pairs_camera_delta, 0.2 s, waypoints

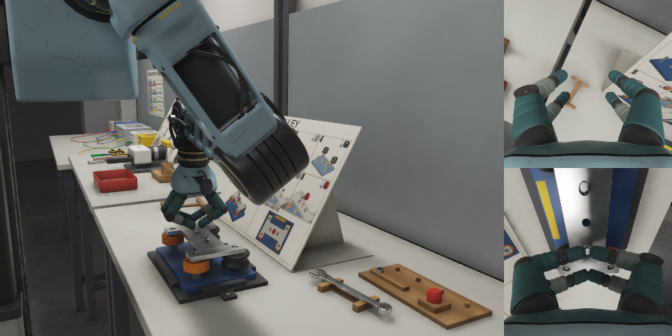R -114 121 887, -3 96 26, -92 8 -39, 4, tips 19 -10 107, 19 10 107, -19 6 108, -19 -6 108. L -126 -110 1229, 30 80 53, 77 12 -63, 56, tips 19 36 131, 19 -36 131, -19 -36 131, -19 36 131. Base. Camera 353, 0 -98 -19

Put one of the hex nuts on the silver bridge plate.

R: position x=+7 y=+1 z=+4 rotation rx=+0.5 ry=+20.1 rz=+3.9 grip=-3 thumb thumb_x=+0 thumb_y=+3 thumb_z=-1 index index_x=+0 index_y=-5 index_z=-3 middle middle_x=+0 middle_y=-5 middle_z=-3 ring ring_x=+0 ring_y=+5 ring_z=-3 | L: position x=+0 y=+0 z=+0 thumb thumb_x=+0 thumb_y=+0 thumb_z=+0 index index_x=+0 index_y=+0 index_z=+0 middle middle_x=+0 middle_y=+0 middle_z=+0 ring ring_x=+0 ring_y=+0 ring_z=+0 | base forward=+0 left=+0 turn_left=+0.0
